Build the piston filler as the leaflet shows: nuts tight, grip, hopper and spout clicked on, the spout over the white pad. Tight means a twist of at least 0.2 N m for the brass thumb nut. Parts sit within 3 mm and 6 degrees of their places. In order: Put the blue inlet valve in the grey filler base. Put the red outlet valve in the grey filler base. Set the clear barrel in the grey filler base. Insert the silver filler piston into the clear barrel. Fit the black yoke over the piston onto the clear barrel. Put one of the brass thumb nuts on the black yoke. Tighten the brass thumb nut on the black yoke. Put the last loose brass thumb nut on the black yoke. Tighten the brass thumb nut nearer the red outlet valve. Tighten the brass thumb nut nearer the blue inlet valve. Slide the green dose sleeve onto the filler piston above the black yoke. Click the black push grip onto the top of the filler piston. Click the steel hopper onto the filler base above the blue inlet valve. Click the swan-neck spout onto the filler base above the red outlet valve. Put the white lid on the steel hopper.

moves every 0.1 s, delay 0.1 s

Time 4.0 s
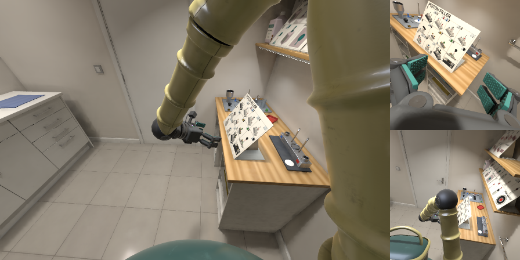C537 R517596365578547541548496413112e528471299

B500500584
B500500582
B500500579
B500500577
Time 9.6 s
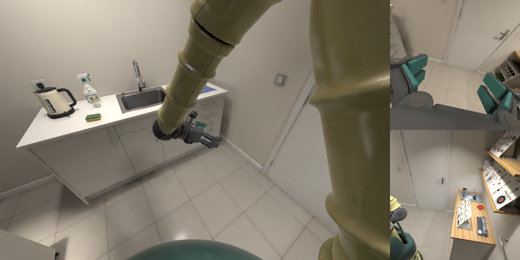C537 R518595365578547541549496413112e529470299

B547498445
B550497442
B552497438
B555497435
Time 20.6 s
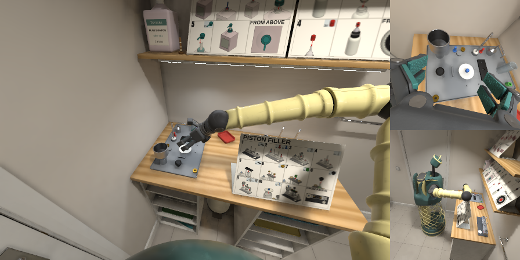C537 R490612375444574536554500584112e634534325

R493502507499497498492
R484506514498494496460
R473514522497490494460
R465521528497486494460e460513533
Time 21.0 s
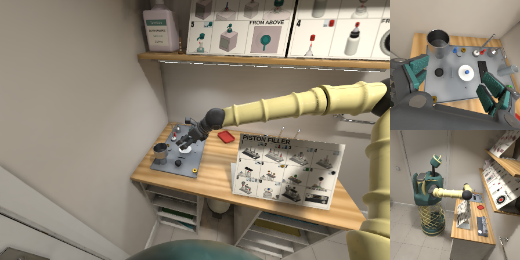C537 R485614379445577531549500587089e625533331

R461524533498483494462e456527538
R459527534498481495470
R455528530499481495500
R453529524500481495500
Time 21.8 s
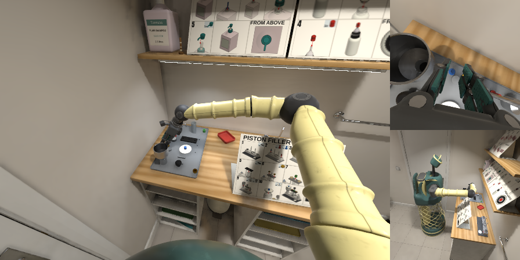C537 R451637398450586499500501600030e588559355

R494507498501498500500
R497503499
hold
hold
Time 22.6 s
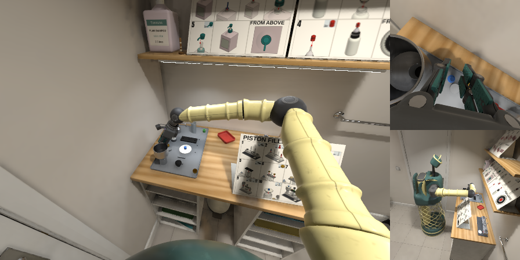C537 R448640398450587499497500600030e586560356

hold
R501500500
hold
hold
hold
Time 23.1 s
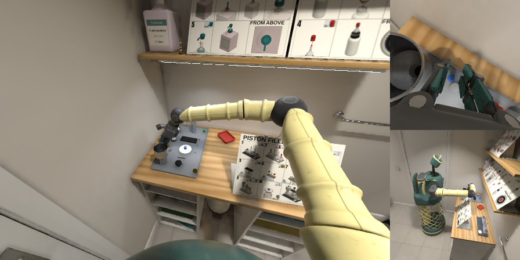C537 R449640398450587499497500600030e586560356

R497509500
R496517501
R497518501
R499512500
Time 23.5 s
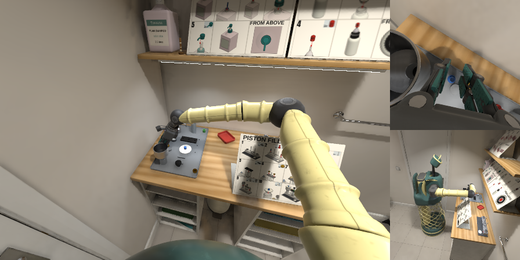C537 R448644398450587499497500600030e585564357

R500505499500500500500
hold
hold
R500500500500500500489
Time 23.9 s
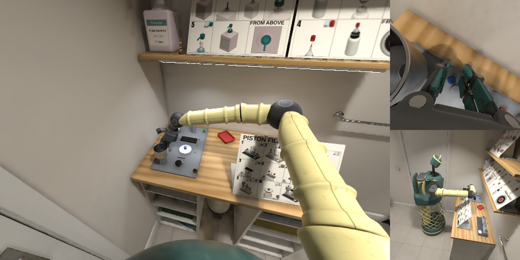C537 R448647398450587498497500600030e585564357

hold
hold
hold
R500500500500500500481
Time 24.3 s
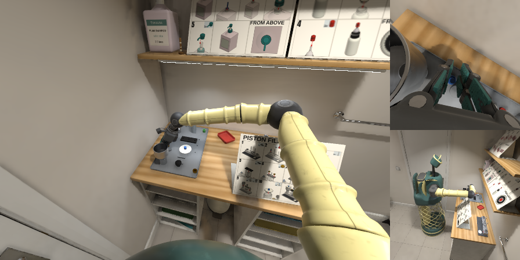C537 R448647398450587498497500600019e585564357

hold
hold
hold
R499499500
R499492500
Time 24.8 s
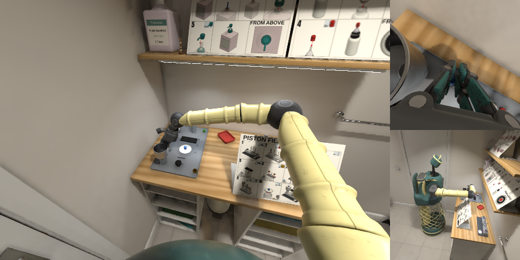C537 R448647398450587498497500600010e585564357

R500485500
R501482500
R501484500
R500490500
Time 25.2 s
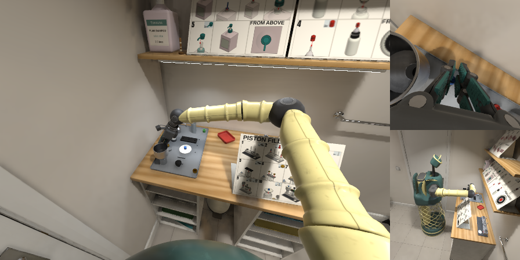C537 R448640398450587499497500600010e585561356

hold
hold
hold
hold
R511497501500503499500
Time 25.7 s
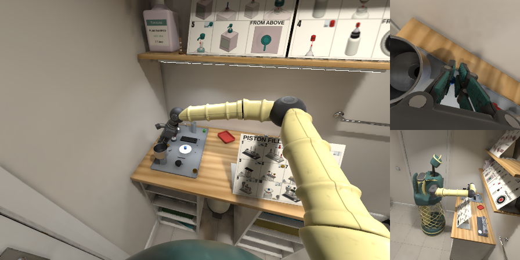C537 R448639398450587498497500600010e586561356

R524494504500506499500
R539491507500510499500
R549491509499514499500
R557491510499516499500
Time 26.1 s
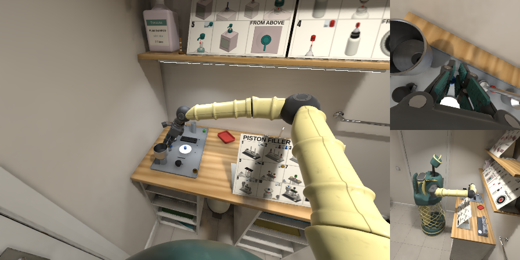C537 R463636401451587506511500599010e598555352

R561491511500516498500
R564492511500517498500
R563492509499517498500
R564493509499518499500
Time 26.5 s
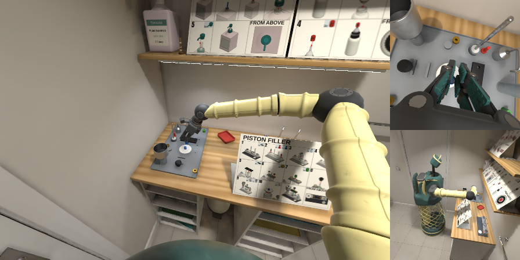C537 R490633405456588517536500593010e617547341

R565494509499518499500
R566495509499518499500
R564495509500517499500
R563495508500518499500
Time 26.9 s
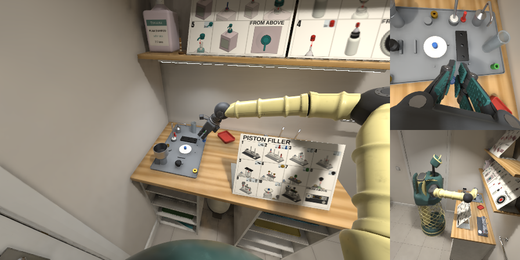C537 R519630409462588528559500580010e634542328

R563496508500518499500
R564496509500518499500
R563496509500518500500
R563496509500518500500
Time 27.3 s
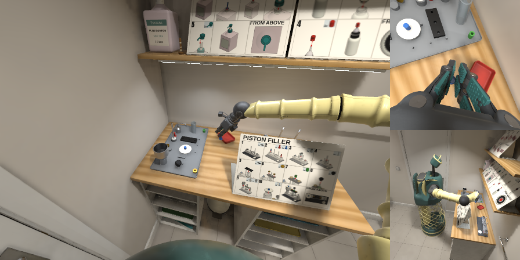C537 R546629413470588537579501561010e648541314

R562495508500518499500
R563496507501518499500
R564497507501518499500e522507473
R564497508501519500500
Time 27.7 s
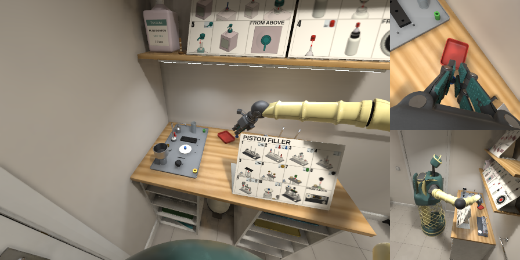C537 R574627416481588544592500538010e659543302

R564497509501519500500
R563496508501518499500
R563497506501518499500
R559500507501517499500
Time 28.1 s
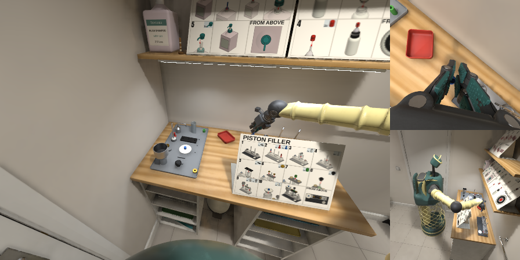C537 R602626419494587549599501512010e666545291

R551504508501515499500
R535507506500511499500
R520506503500507499500
R509503501
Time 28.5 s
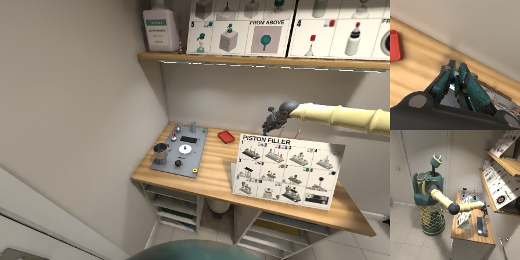C537 R619628422502587550600500495010e667547288

R504501500
R501500500500501500500
R500500500
hold
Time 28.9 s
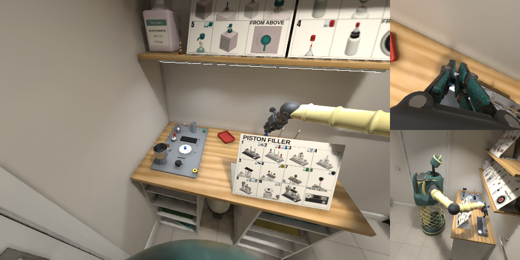C537 R620629422503587550600500493010e668547288

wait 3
R497499501
R498499500
R499499500
hold
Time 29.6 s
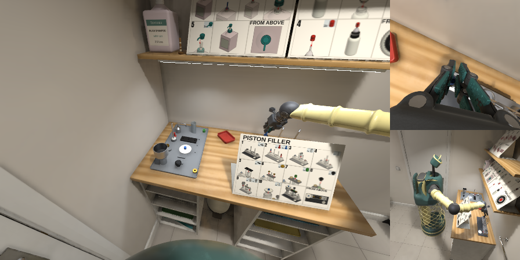C537 R620629422503587550600500493010e668547288

hold
R501501499
R502502498
R503502497501500500500
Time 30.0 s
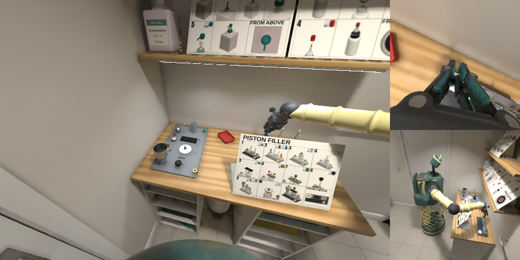C537 R620629422503587550600500493010e668548288

R502501497
R501500498
R500500499
hold
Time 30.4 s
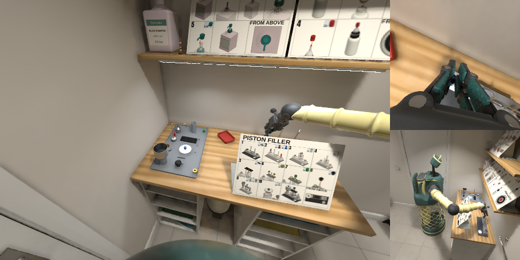C537 R621630421503586550600500493010e669548287

hold
R499499500
R498499500
R498501500
R499504500
R500507499
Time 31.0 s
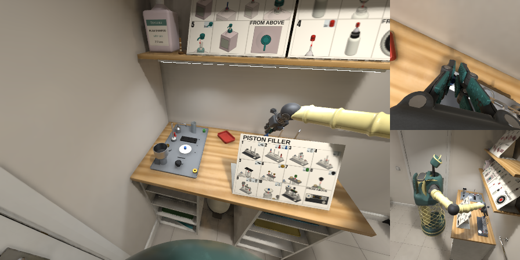C537 R621630421503586550600500493010e669548287

R500510499
R500511499
R500509500
R500505500
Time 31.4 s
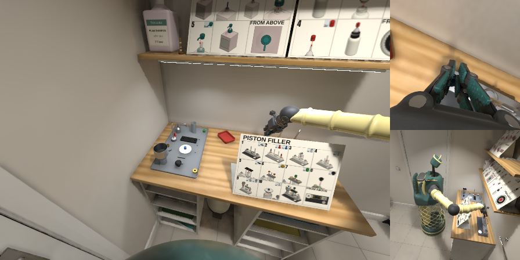C537 R621635421503586551600501493010e668550288

hold
R500501499
hold
R500501499499500499514
hold
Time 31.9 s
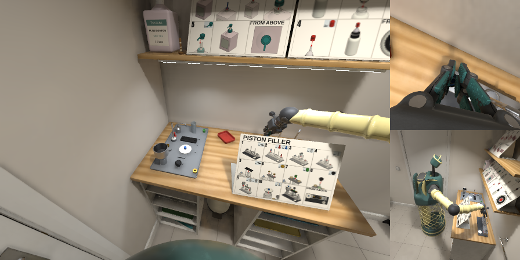C537 R621635421503586551600500493010e668549288

hold
hold
R499498500
R499489500e502501497
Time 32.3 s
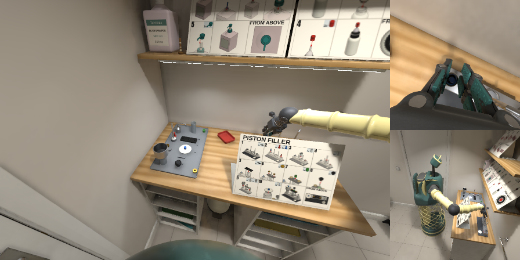C537 R621636421504587550600500493025e668549289

R497481501500499500500
R490481501500495500500
R480486502499490500500
R467490503498483500500
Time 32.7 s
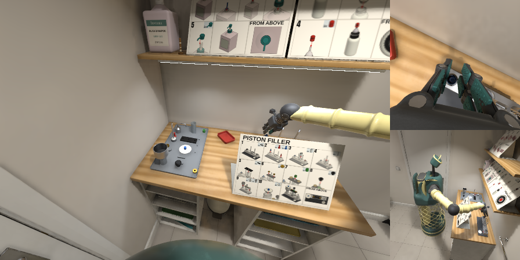C537 R618629421501587550600500498025e668548288

R454493505498476500503
R445496507497471500500
R439496508497467499505
R436497508497465499500
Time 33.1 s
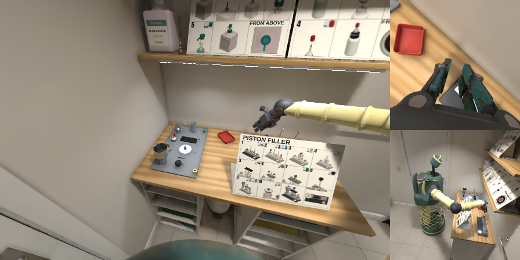C537 R598627424484589543594500535030e662546298

R435497508497464499500
R436498509497465498500e473508539
R435499508498465498504
R433500507498465498500
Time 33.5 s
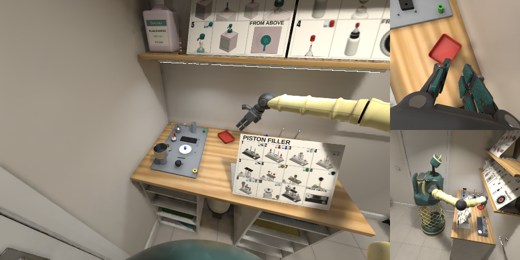C537 R571625427468591526563500577033e650548315

R433500507499465498500
R434500508499465497500
R434500509499465497503
R435501509500465498500
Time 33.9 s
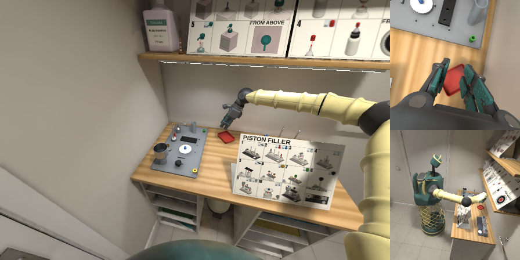C537 R542625431463593505515500599036e630552334

R437502507501465498500
R437501506501464497500
R436502505501465497500
R435503505502465498500
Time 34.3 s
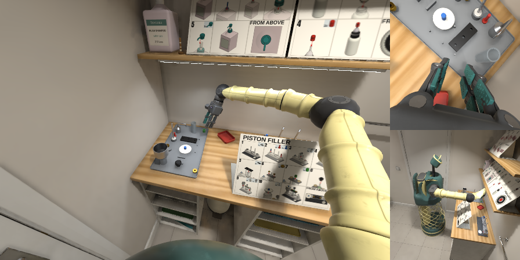C537 R515626434469594487463501593037e604557350

R436503506502464498504
R437504507502464498500
R436505508502464499497
R439508505501464499500
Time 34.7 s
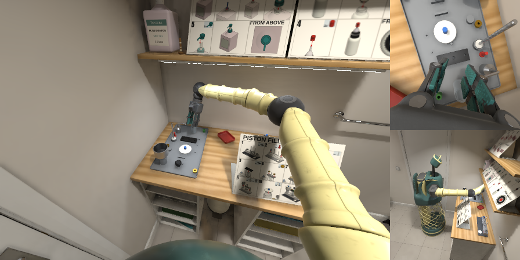C537 R488628436481595475421500561041e570562359

R445512502500465500500
R454517499498470501500
R465521498497476501500
R480521498498485500500
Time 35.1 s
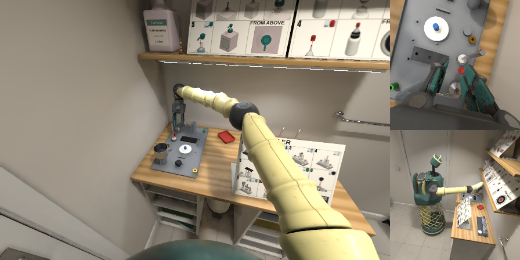C537 R466634437494594467401500517038e538572360

R490517498499492500500
R497511499500496500500
R498506500
hold
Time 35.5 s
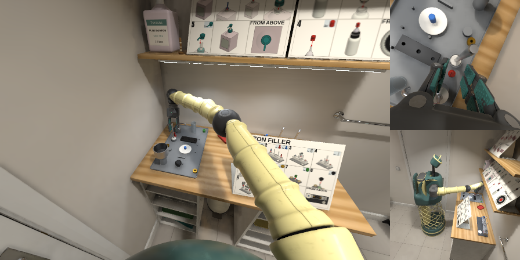C537 R461640436498593464400500504038e531576359

hold
R502500500
hold
R501501500
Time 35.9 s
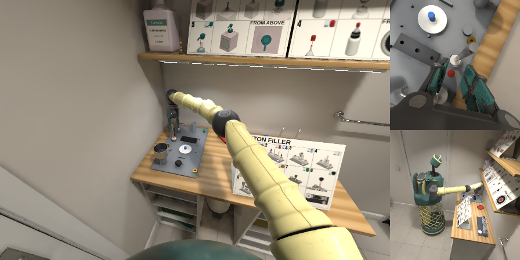C537 R461641436498593465400500505038e532576359

R501508500
R502516501
R502518501
R501513500
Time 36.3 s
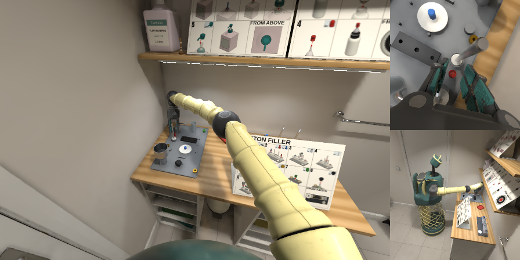C537 R462645437498593464400500505038e531579359

R500506500
hold
hold
R500500500500500500481
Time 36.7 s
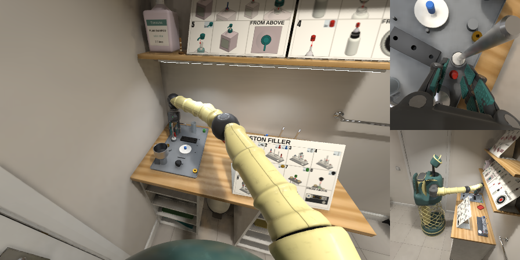C537 R462648437498593465400500505038e531580359

hold
hold
hold
R500500500500500500481
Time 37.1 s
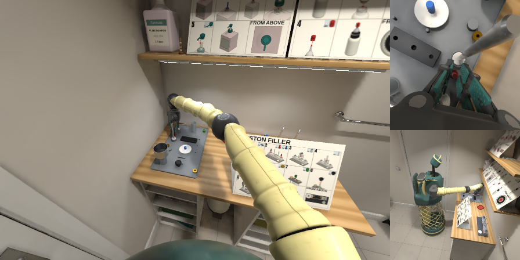C537 R462648437498593464400500505019e531580359

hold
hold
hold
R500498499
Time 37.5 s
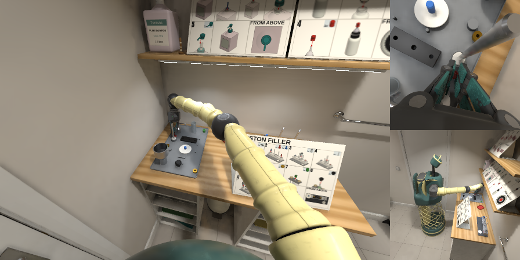C537 R462648437498593464400500505011e531580359

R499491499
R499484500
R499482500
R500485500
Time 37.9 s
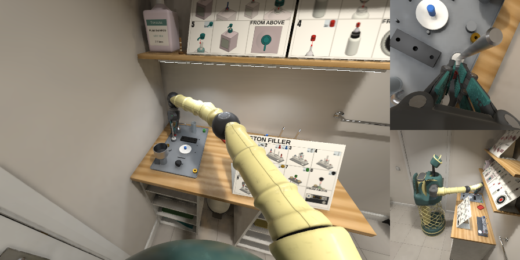C537 R462643437498594465400500505011e532577359

R500491500
hold
hold
hold
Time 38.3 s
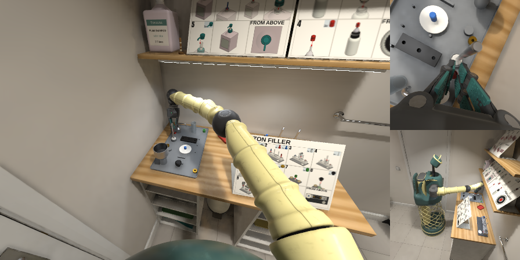C537 R462640437498593464400500505011e531576359

hold
hold
R501500499
hold
hold
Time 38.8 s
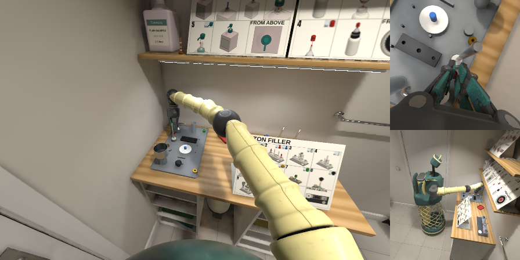C537 R462640436498593465400500505010e532576359

hold
hold
R504490500500502499500
R511480501501505499500
